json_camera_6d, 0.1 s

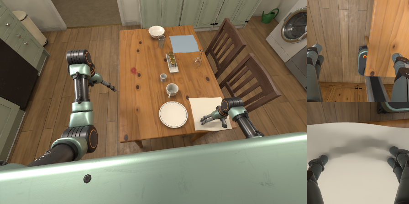R 381 122 830, 0 47 88, -99 10 -5, 115, tips 0 -66 146, 12 66 147, -12 66 146. L -296 -62 720, 0 47 88, 99 -11 6, 126, tips 0 75 145, 12 -74 147, -12 -74 147. Camera 1555, 0 -47 -88
{"right": {"position": [0.381, 0.122, 0.830], "rotation": [0.110, 0.878, -0.467, -0.994, 0.096, -0.054], "gripper": 0.115, "thumb": [0.000, -0.066, 0.146], "index": [0.012, 0.066, 0.147], "middle": [-0.012, 0.066, 0.146]}, "left": {"position": [-0.296, -0.062, 0.720], "rotation": [-0.122, -0.875, 0.469, 0.993, -0.107, 0.058], "gripper": 0.126, "thumb": [0.000, 0.075, 0.145], "index": [0.012, -0.074, 0.147], "middle": [-0.012, -0.074, 0.147]}}

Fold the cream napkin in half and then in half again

{"right": {"position": [0.385, 0.144, 0.821], "rotation": [0.119, 0.877, -0.466, -0.993, 0.100, -0.065], "gripper": 0.113, "thumb": [0.000, -0.065, 0.146], "index": [0.012, 0.064, 0.147], "middle": [-0.012, 0.065, 0.147]}, "left": {"position": [-0.295, -0.063, 0.720], "rotation": [-0.122, -0.875, 0.468, 0.993, -0.107, 0.058], "gripper": 0.126, "thumb": [0.000, 0.075, 0.145], "index": [0.012, -0.074, 0.147], "middle": [-0.012, -0.074, 0.147]}}
